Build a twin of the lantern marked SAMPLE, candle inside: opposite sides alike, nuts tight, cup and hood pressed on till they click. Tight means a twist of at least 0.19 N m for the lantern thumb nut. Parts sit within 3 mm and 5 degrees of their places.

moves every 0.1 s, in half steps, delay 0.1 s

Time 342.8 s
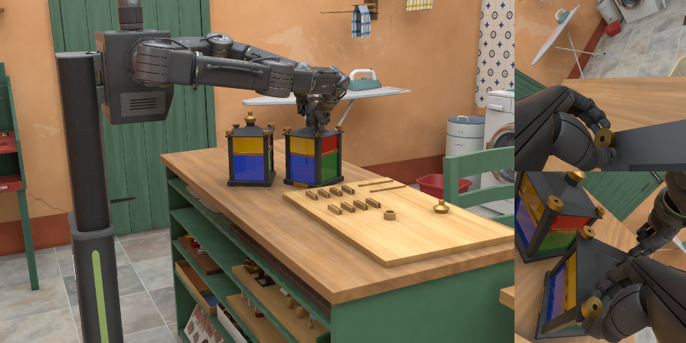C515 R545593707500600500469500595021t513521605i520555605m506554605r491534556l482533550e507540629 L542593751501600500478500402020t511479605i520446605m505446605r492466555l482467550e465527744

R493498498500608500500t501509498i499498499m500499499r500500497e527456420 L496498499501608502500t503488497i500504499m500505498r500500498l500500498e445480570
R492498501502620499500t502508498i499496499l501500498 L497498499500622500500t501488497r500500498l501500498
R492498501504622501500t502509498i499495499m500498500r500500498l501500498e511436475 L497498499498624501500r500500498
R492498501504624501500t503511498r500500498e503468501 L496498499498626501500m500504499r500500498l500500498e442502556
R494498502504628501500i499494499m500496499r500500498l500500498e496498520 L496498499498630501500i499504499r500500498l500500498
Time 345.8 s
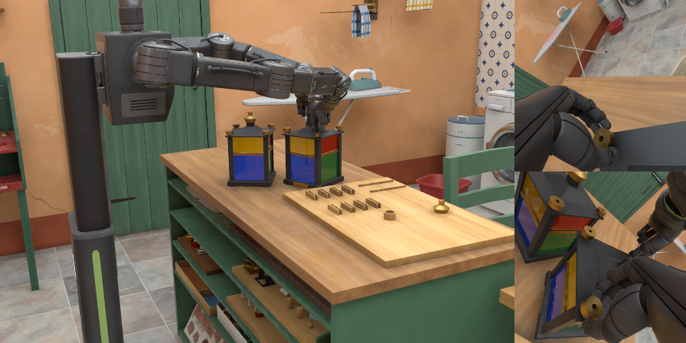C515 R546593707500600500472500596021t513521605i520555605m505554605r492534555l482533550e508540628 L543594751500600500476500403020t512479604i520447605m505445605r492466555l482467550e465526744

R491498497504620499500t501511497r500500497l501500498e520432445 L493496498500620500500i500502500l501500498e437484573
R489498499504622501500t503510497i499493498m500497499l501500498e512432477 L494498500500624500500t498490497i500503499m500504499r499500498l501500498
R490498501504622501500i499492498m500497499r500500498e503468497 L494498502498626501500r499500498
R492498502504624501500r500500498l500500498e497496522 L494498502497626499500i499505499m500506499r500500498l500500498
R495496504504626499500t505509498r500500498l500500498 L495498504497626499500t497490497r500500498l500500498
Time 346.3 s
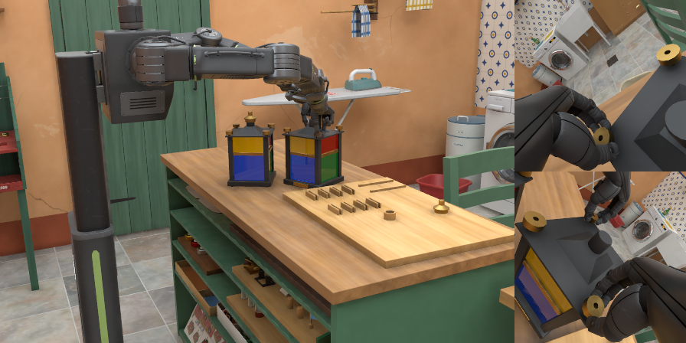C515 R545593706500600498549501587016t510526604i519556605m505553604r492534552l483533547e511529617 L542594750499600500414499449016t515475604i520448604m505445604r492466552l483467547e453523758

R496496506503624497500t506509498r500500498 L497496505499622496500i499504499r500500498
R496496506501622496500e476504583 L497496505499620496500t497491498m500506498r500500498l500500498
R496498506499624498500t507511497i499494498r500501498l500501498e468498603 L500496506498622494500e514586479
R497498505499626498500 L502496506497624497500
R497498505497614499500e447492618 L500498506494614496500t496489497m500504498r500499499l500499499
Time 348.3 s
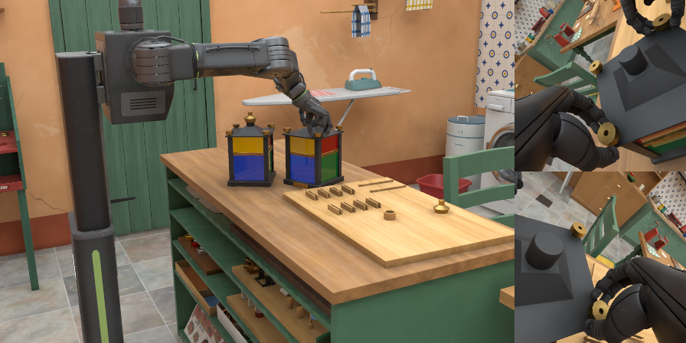C515 R545594708500600500599500515024t511521604i520558605m505556604r491535548l482535543e508527632 L542594752498600501406497535024t513480605i520443605m506442605r492465547l482465543e449535761

R498496494503372501500t501499500m500501500r500499502l500499503 L498498492499374496500e515478489
R501498496503370501500m500501500r500499505 L501496496499370496500e534492470
R503496497504372501500t502499500l500498504e506544467 L501496497501370496500
R504496499504376499500t501501500r500500506l501499505 L501494497501372496500t500497500i500498501r500501505l501502505e565496439
R504498499504374501500t501505500i500496500m500496500r500500504 L499498498502370499500t500494500i500502501m499504501r500501508l501502507e575492419
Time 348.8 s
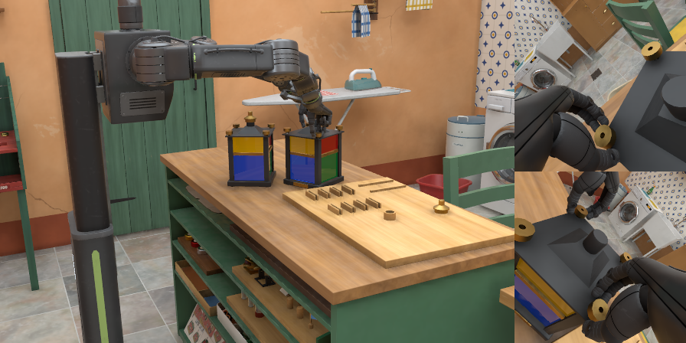C515 R544593707500600498550502586027t512519604i520559605m505559605r492534552l482534546e511528618 L542593751499600499413499451028t513482605i520441604m506441605r492465547l482465543e451529760

R504496499504368501500 L499496498503368501500t500494500e588476394
R497498499505382503500t501500500i500496500 L497496497503382501500t500494500i500504500m500505500l500500503e582476390
R491500499507420502500t500499500i500496500m500496501 L497494497504420501500t501500500i500505500m500504500
R492500501504478501500t500502499i500499500m500501500 L497496499504478499500t502498499i500503500m500502499
R493500498500544500500t500508498i500498499m500499499r500500499l500500499 L497496499502542499500t503493498i500501499m500504498
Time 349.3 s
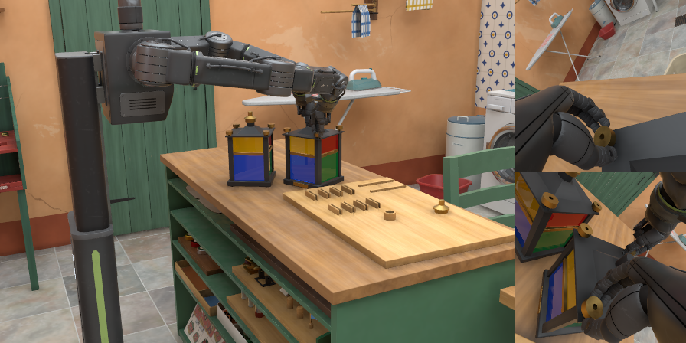C515 R545593707500600500472500596022t513520605i520556605m505555605r492534556l482533550e507539629 L542594751500600499476499403021t511478605i520444605m506444606r492466555l482467550e465526744

R495498497500590500500t501513497i499497499m500498498r500500497l500500498 L495498497500590500500t502487497i500502499m500505498r500500498l500500498
R491498499502614499500 L496496499500614500500t502485496i500503499m500506498
R492498501504618501500i499495499l501500498e516432459 L496496499500620500500t500486496r500500497l501500498
R490498501504618501500t503509498i499494498m500498499r500500498l501500498 L498496501498620501500i499504499l501500498
R492498502504620501500t504510498m500497500r500500498e501476508 L498498501498622501500t499488497r500500498e451502549
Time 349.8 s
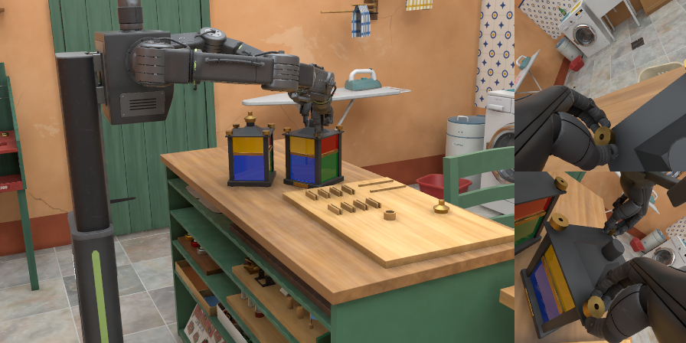C515 R545594706501600499523501597017t510524604i519555605m505553604r492534553l482533548e511534618 L542594750500600500432500427018t513477604i520446605m505446605r492466553l482467548e457523754

R494498502502624499500t506510498r500500498l500500498e493504532 L498496501497626499500r500500498l500500498
R497496503503626497500m500496499r500500498l500500498 L498496501499626498500
R497496503501624497500m500495498r500500498 L499496503499622496500r500500498l500500498
R497498503501622497500t504507499i500496500m500497499e474504590 L499496503499620496500t499492498i500503499m500504498
R497498503499626498500t501502500i500499500m500499500r500500501l500500501e462496605 L499496504497622497500t500497500i500501500m500501500r500500501l500500501
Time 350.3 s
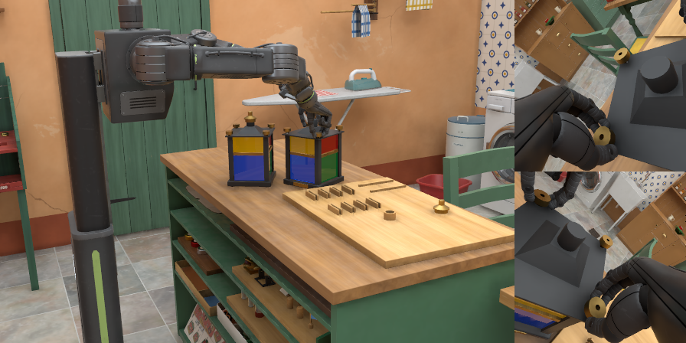C515 R545594706499600500592501540017t510524604i519554605m505553604r492534550l482533545e509531626 L542594750498600501401498512018t513477605i520446605m505446605r492466550l482467545e449528762

R497498503499628496500t499500500i500501500m500501500e450496625 L501496502497628497500t500501500i500499500m500499500
R497496503497602497500t500499499i500502499m500502500e450492604 L499496498494604496500t500502500i500499500m500498500r500500501
R496496501497562497500t501499500i500503500m500502500 L496498495t500502500i499499500m500497500
R497496497499502498500t502498500i500503500m500502500 L496498493497500497500t500503500i499499500m500497500
R496496495500444500500m500502500 L494498494500442500500t500503500i500498500m500496500
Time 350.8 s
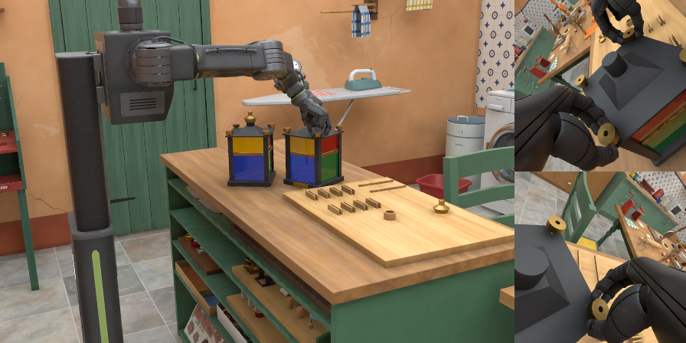C515 R545594707500600500597500475022t509522604i519556604m505556605r492533551l482533546e503529641 L543593751500600501429499571022t513478605i520442605m505444605r492466551l482467546e456537753

R496496493500404500500 L494496494500404500500
R496496495500388500500t501499500m500502500r500500502l500500501 L493496492499388498500t500502500e456440546
R496496495500384500500t502499500i500501500l500500503 L495496491497386497500m500499500r500500501e480428523
R498498494500382500500t502499500i500502500m500502500 L495498491497384497500r500500502l500500501e501434502
R499498496500378500500i500502501r500500502l500499502 L498498492497380497500e513466489
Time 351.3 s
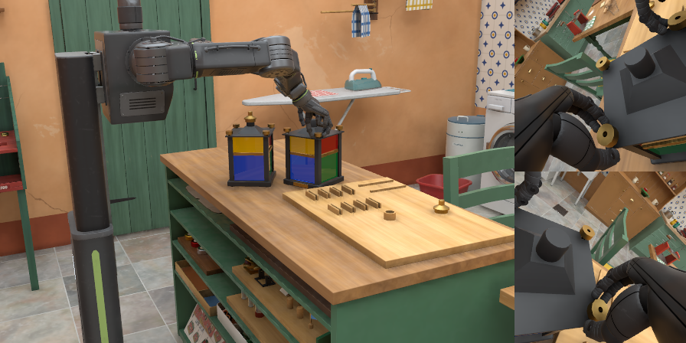C515 R544594707500600499596500529026t511520604i519558605m505559605r492533552l482533547e509526628 L542593751499600502402498522028t513482605i520440605m505440605r492466551l482467546e448529762

R499498496503376501500l500500501e512524439 L501496496499376496500r500500502l500500501e529482472
R499496498503376501500t501499500r500500502l500500501 L501496497501374496500r500500502l500500501
R501496497504376501500i501500500 L502496499503374497500l500500501
R504496499504374499500t500504501i501495500m500496501 L500498500504374499500t500494500i500504500m500505500r500500502l500500502
R504496499504370501500 L499498498502368499500i500505500e574512411
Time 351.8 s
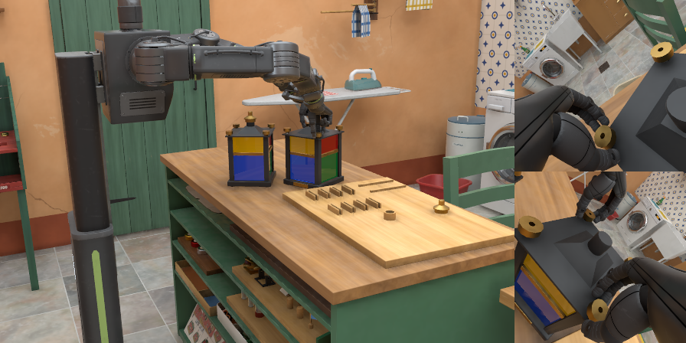C515 R544594707500600498541502591029t513519604i520560605m505560605r492533555l482533550e511530618 L542594751500600499419499442029t513482605i520441605m505440605r492466554l482467548e453524757

R500498500504372501500i500495500m500495500 L497498497502372499500t500494500i500505500m500505500
R494498500507404502500t500502500 L496496495502404499500t500497499i500501500m500501500
R490500501505452503500t501505498i499498499m500498499 L495498497503452501500t501493498i500501499m500501499r500500499
R493498498503520501500t501510497i499496499m500497499r500500498l501500498 L495498497501520502500t502489497i499503499m500504498r500500497l501500498
R495498497500578500500t501513496i499495498m500496498e524476429 L493498498501576502500t502487497i499504499m500505498e464482551
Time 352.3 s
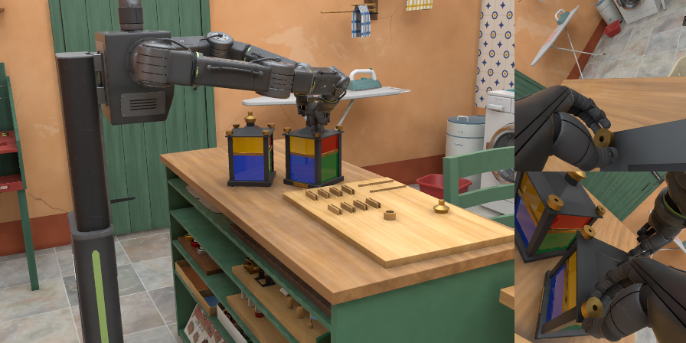C515 R545593707500600500469500595021t512521605i520555605m505555605r492533555l482533550e507540629 L543593751501600500478500402021t511479605i520445605m505444605r492466556l482467550e465526743

R495498497500612500500r500500497 L494498500501610502500
R492498501502622499500t502512497i499494498m500497499l501500498 L494498500500622500500t501488497i500503499m500506498r500500498l500500498
R490498501504622501500r500500498e510436478 L494498502498624501500t499489497i500503499r500500498
R490498503504624501500t504511498r500500498l500500498e501474497 L494498502498626501500t497489497r500500498l500500498
R492496502504626499500r500500498l500500498 L494498502497628499500r500500498l500499498e451512545
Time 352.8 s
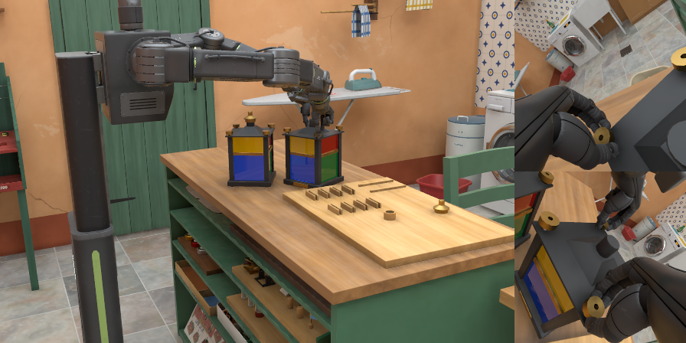C515 R545594706500600498543501590016t509524604i520554605m505552604r492533552l483533547e511530617 L542594750499600500418499443016t515476604i520447604m506445605r492467551l482467546e453523758

R493496504503626497500t506510498r500500498 L494496502499626498500r500500498
R495496504503624497500 L497496503499622496500
R495496504501622497500t507510497m500496498r500501498l500501498 L499496504499620496500t497490497r500499498l500499498
R495496504499624498500e465504601 L502496506497622497500e521590472
R497498505499626498500e454504618 L502498506497626497500
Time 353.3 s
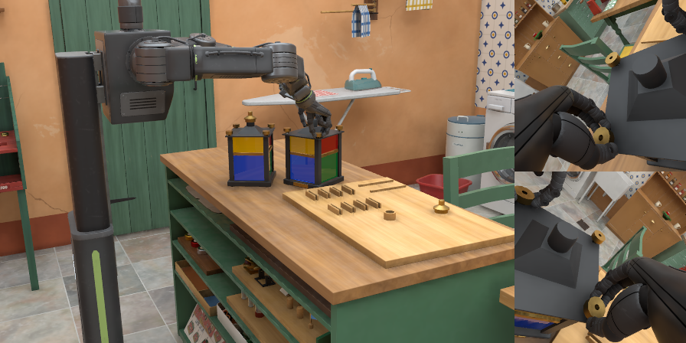C515 R545594706499600500594500535016t509525604i520554605m505553604r492533549l482533544e510530625 L542594750498600501401498516016t514475604i520447604m506445605r492466549l482466544e448529762

R497498505497610499500e448494613 L499498504494610496500
R497496505497572499500t508511498i499493499m500496499r499501499l500501500 L498500501492574496500t494488496m499504499r499499499
R497496505497538499500
R497496505499514498500
hold
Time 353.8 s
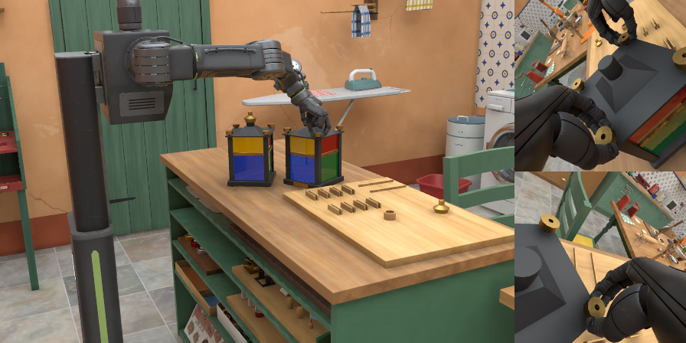C515 R545593706500600500596500471017t510524604i519554606m505553604r491535548l482535543e502529642 L542593750499600500432500573017t514476604i520447605m505446605r491465547l482465543e457539752

L500500500499502498500
hold
Lt495489497r500499499
Rt507509497i499494498m500496498r500501500 Lt496491498m500504499r500499500
Rt503503499i500498499m500498499 Lt498497500i500501500m500501500
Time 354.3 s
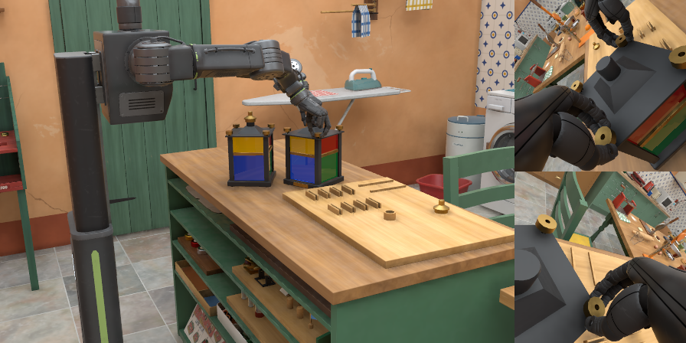C515 R545593706501600500595499470017t511524605i519554606m505553605r491535547l482535543e502529642 L542593750500600500432500574017t513476604i520447605m505446605r491465547l482465543e457539752

R497500505t500499500i500501500m500501500r500499500 Lt500501500i500499500m500499500r500501500
Rt500499500r500499500
Rt500499500i500502500m500502500 Lt500501499i500498500m500498500
Rt501499500i500503500m500502500 Lt500501500i500498500m500497500
Rt501496500i500506500m500504500r500500501l500500501 L494498496t500503500i500497500m500496500
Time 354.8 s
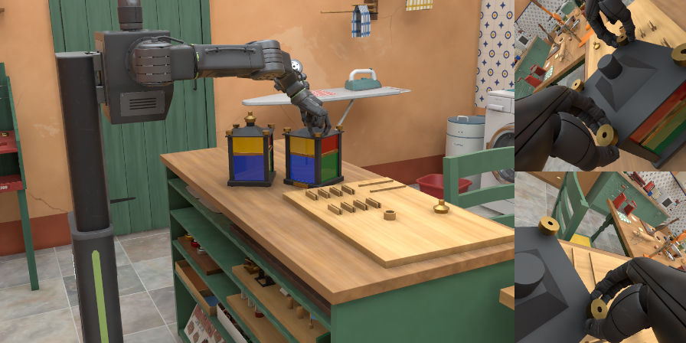C515 R545594707501600500595499470021t510522605i519555606m505556605r491534548l482535543e502529643 L543594751500600500432500574022t514479605i520444605m505445605r492465547l482465543e457539752

Rt502496500i500504500m500505500r500500503
Rt502497500l500498504 Lr500500501
Rt501499500m500501500r500499505l500499503 Lt499501500m500499500r500501503l500502502
R498498494500496500500t501500500m500499500 L497498497500496500500i499499500l500502504
R498498494500464500500r500500504l500500501 L497498499501464502500r500501505l500501503
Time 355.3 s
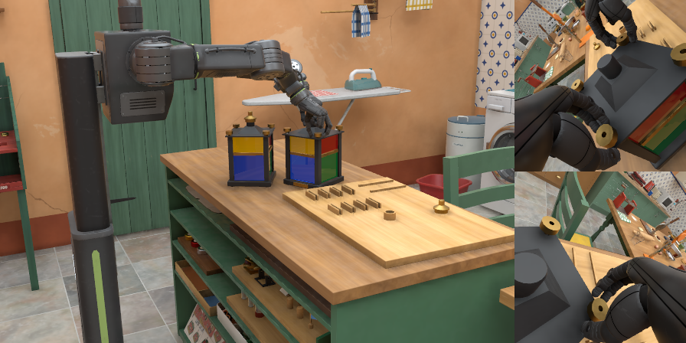C515 R545593707501600500595499470030t512518605i519560605m505561605r492534551l482533546e502529643 L542594751500600500432500574028t513481605i521441605m505441605r492466548l482466543e457539752

R499498496500426500500r500500502l500500501 L497498497503426501500r500500504
R498498494500396500500l500500501 L494496496502396499500r500500503l501500501
R496498495500382500500r500500501l500500501 L493496492499382498500m500499500r500500502l500500501
R498498492501378502500l500500501 L495498491496378495500r500500502l500500501
R498498494501372502500l501499502 L498498492496374495500l500500501
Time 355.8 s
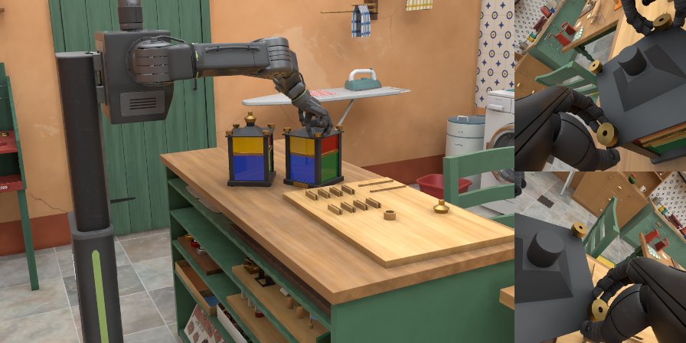C515 R544594707501600499597500525030t513518605i519560605m505560605r492534555l481534548e509527627 L542594751498600502403498525029t513482605i520441605m505440605r492467554l482467547e447532762

R500498494503368501500 L500498494499370496500l500500501
R501498496504366501500 L501496496501368496500l500500501
R501496497504370499500i501499500 L501496497501368497500i501499501l500500501
R504496499504374499500t500503500i501498500m500498500 L502496499503370497500t500497500i501500501m500502500l501500502
R504496501504372499500t500505500i500495500m500496500 L500498500502370499500t500494500i500504500m500505500e576494417
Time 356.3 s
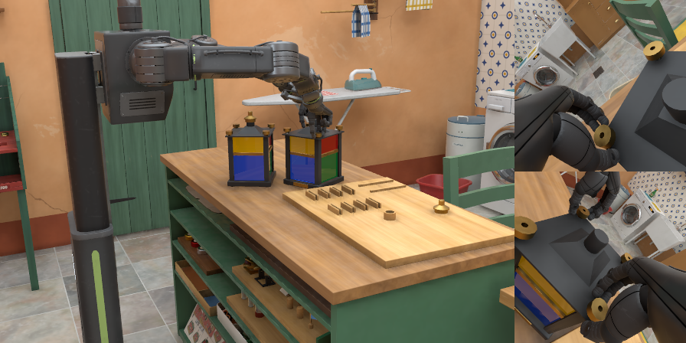C515 R544594706499600498548502588030t513518605i520560605m505560605r492534556l482533550e511530618 L542594750499600499414499448029t513482605i520440605m505440605r492466555l482467548e451529759

R502498499504368501500t500505500i500495500m500496500 L497496499502366499500i500506500
R496498499505388503500t500505500i500495500m500496500 L497496497502390499500t501494500i500507500m500505500e572496403
R492498501507428502500t500499500i500496500m500496500 L497496497503430501500t502498500i500501500m501500500
R492500501504492501500t500503499i500498499m501500500 L497496499503492501500t502494498i499501499m500501499l500500499
R494500500500556500500t500509498i499497499m500499499r500500498l500500499e518482446 L496496499503554501500t503489497i499503499m500503499r500500498l500500498
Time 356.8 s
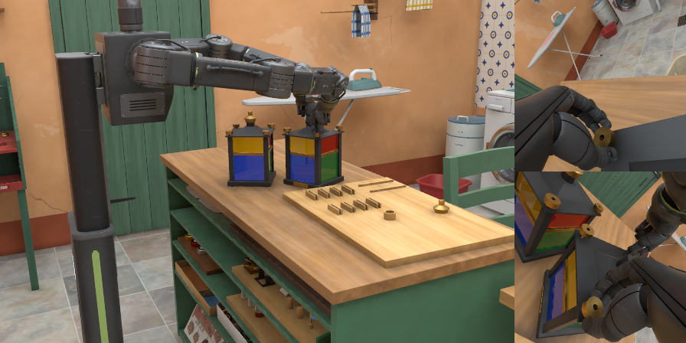C515 R545593707500600500469500595021t513520605i520554606m505554605r492534556l482533550e507540629 L542594750501600500479500402021t511479605i520446606m505445605r492466555l482467550e465528744

R495498497497600499500t501514497i499497499m500498499l500500498 L496496499500598500500i499503499
R493498498502618499500t501511497r500500497l501500498 L495496497500618500500t501488497i500503499m500503499r500500497l501500498
R492498501504620501500t502510497i499495498l501500498 L496498499500622500500t500488497i500504499m500504499l501500498
R492498501506618500500t503510497i499494498m500499499r500500498l501500498e505446496 L496498499500622500500t499487496i499505498m500505498r500500498e443498558
R492498502504616501500t505510497m500498499r500500498l500500498e498468520 L496498501498620501500t499488497r500500498l500500498
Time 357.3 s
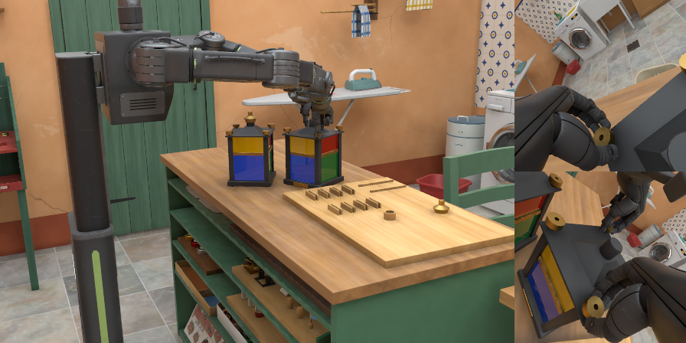C515 R545594706501600498528501596017t510524604i520554605m505553604r492534553l483533548e511532618 L542594750500600500429500430018t513477604i520447605m505445605r492467552l483467547e456525755

R495496504504592499500t506510498r500500498l500500498e495486525 L497496503499594498500t499488497i499504499r500500498l500500498
R497494503503558497500r500500498l500500498 L497496503499556496500
Rt507510498r500500498 Lt498488497r500500498l500500498
R497496503r500500498l500501498 L499496503
hold
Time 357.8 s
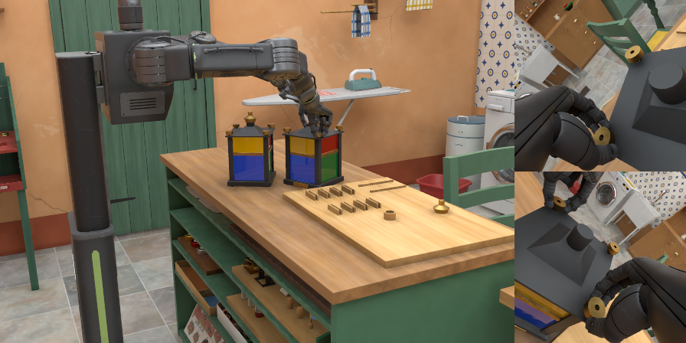C515 R545594706500600500575499566017t510524604i519554605m505553604r492533550l482533545e511527620 L542594750500600500402500480018t514477605i520447605m505445605r492467549l482467544e449526762

hold
Rr500501499l500501499 Lr500499499l500499499
R495496504500510500500 L499496503500512500500
R495496504500544500500 L496498501500544500500t497488497
R496496506500578500500t507510497r500501499l500501500 L496498501500578500500
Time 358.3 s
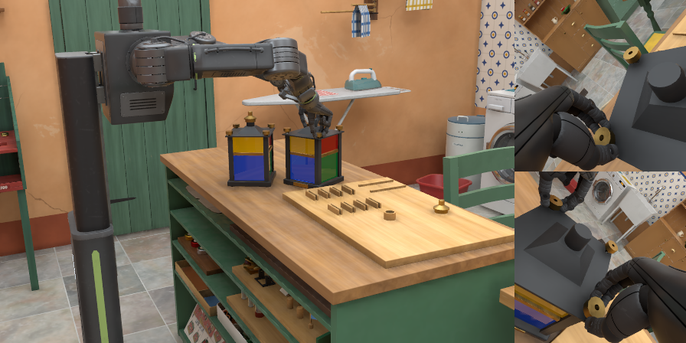C515 R545594706500600500577499563017t511524604i520554605m505553604r492534548l482534543e511527620 L542594750500600500401500484018t514477605i520447605m505445605r492466548l482466543e448526762

R496498506500604500500 L497498503498602501500t496488496r499499499l500499500
R496496506499614498500 L497496505497614499500
R496496506499594498500e470512583 L499496504497594497500
R496496506497558499500r499501500 L500498500496560495500
L500498500497528497500t498489497m500506498r500499500
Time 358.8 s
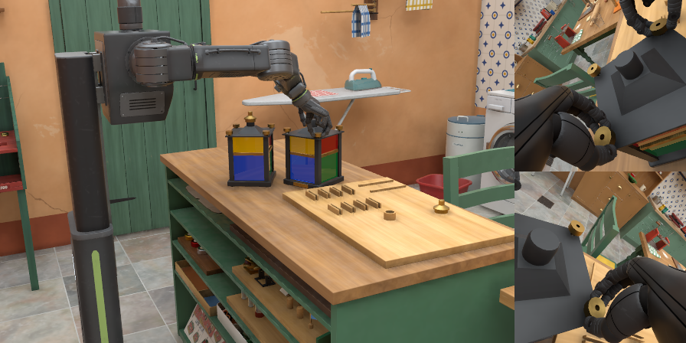C515 R545594706500600501600500504017t512524604i519554605m505553604r492535547l482535543e507529632 L542594750499600501411499547018t512476604i520446605m505445605r491465547l482465543e449535761

hold
R497498503500504500500
Rt507510498m500496499r500501499
hold
hold
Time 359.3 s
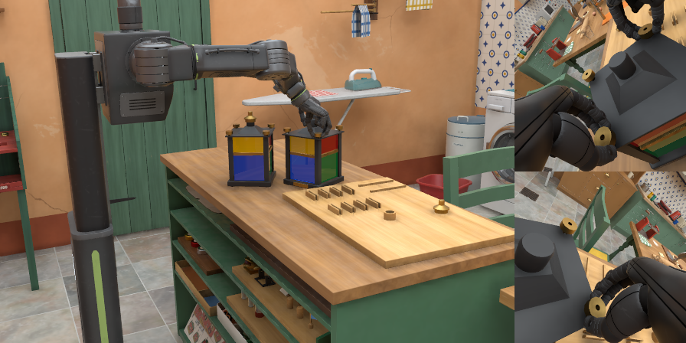C515 R545594706500600500600500496018t512524604i519554605m505554604r491536547l482535543e506529635 L542594750500600500415500553018t512477604i520447605m505446605r491464547l482465543e450537759

R497498503500530500500 L499496503500530500500
R499500503498554501500e469506560 L499496503500554500500
R497498503498554501500 L499498503497554499500
L498498501497536499500
hold
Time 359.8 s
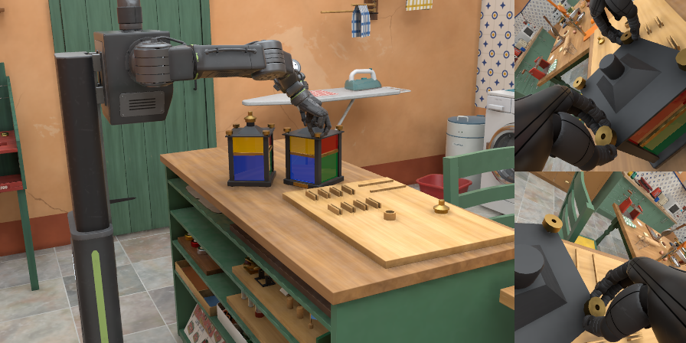C515 R545593706500600500596500472018t513524604i519555605m505554605r491536547l482535543e503529642 L542594751500600500431500572018t512476604i520446605m505446605r491464547l482465543e457539753

R499498503
R499498503500502500500t504510497m499496498
hold
Rt502505499i500497500m500498499 Lt499495499i500503499m500503499
Rt501500500i501500500m501500500 Lt500501500i500501500m500501500
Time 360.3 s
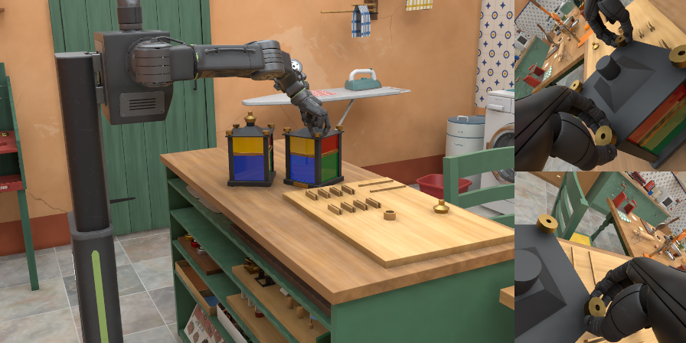C515 R545594706500600500595500470018t513524604i520555605m504554604r491536547l482535543e502529642 L542594751500600500433499574018t512476604i520446605m505445605r491464547l482465543e457539752

Rt500499500i500501500m501501500 Li500499500m500499500
Rt501499500i500502500m501502500 Lt500501500i499498500m500498500
Rt501498500i499503500m500502500 L497498499t500502500i499498500m500497500
Rt501498500i500503500m500502500 Lt500503500i500498500m500497500
Rt500497500m500502500 Lt500503500i500497500
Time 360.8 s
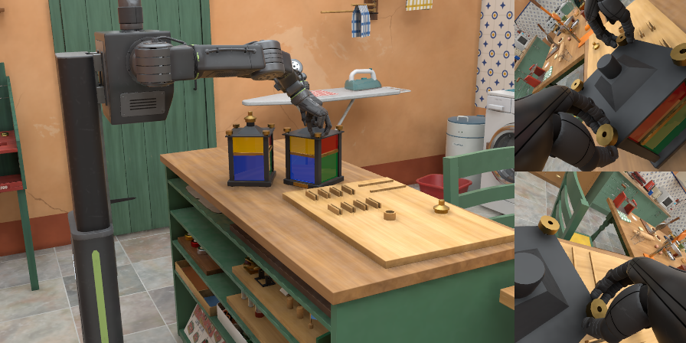C515 R545594707500600500595500470024t513521604i519558605m505557605r491536547l482535543e502529643 L542594751500600500433500574024t513479604i520442606m505442605r491464547l482465543e457539752

Rt500498500m500502500
Lm500499500r500500501l500500501
Lt500501500m500499500l501502502
R499500496500478500500i500501500r500499503l501498502 L497498497500478500500r500502505l501503503
R499500496500442500500l500499502 L497498497502440499500m500499500r500501503l500501503e456482552
R499498496500406500500t499500500m500501500r500498506l500498505 L494496496502404499500l500500503
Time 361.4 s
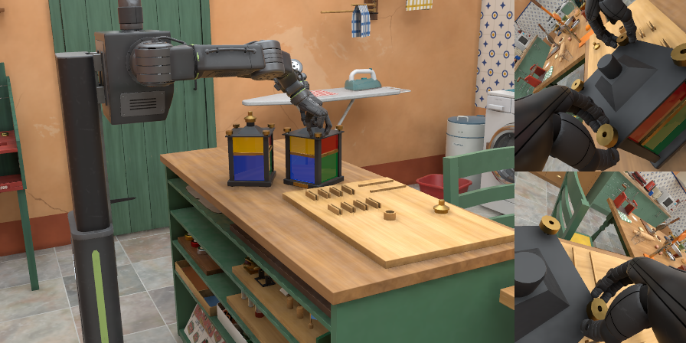C515 R545594707500600500596500472027t513519604i520559605m505559605r491536547l482535543e502529642 L542594751500600500431500572028t512481604i520440606m505440605r491465549l482467545e457539752

R496496495500388500500r500500503l500499503 L494496494499386498500r500500502l500500502
R496496495502382499500r500501503 L493496490497382497500l501501502
R496496495503378501500r500500502l501500501 L495498491497382497500l501501502
R498498494503374501500r500500502 L498498492497378497500r500500502e512462492
R498498494503370501500l500500501 L499498496499374496500e527474474
